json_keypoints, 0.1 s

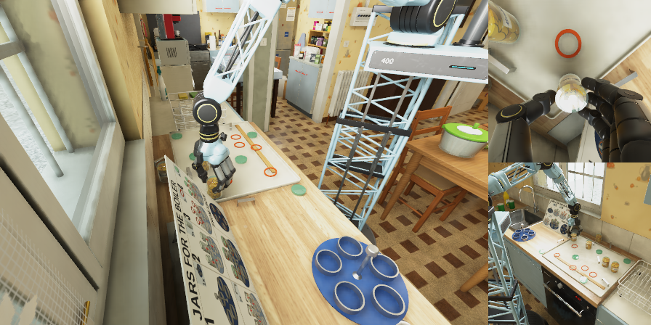R 606 -509 78, -1 0 -100, 3 100 0, 52, tips 0 -35 175, 30 29 177, 0 40 178, -30 28 176. Camera 1113 -154 589, -75 -34 -57, -43 90 2
{"arm": {"points": [606.5, -508.8, 198.4, 604.7, -544.8, 78.4, 607.0, -473.1, 78.3], "thumb": [0.0, -35.1, 175.1], "index": [30.3, 29.2, 176.7], "middle": [0.0, 40.0, 178.5], "ring": [-30.3, 27.6, 176.3]}}

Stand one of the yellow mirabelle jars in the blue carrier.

{"arm": {"points": [606.6, -508.9, 217.1, 605.1, -537.5, 97.2, 606.9, -480.7, 97.0], "thumb": [0.0, -23.8, 172.2], "index": [30.3, 26.7, 176.0], "middle": [0.0, 24.8, 175.4], "ring": [-30.3, 26.7, 176.0]}}
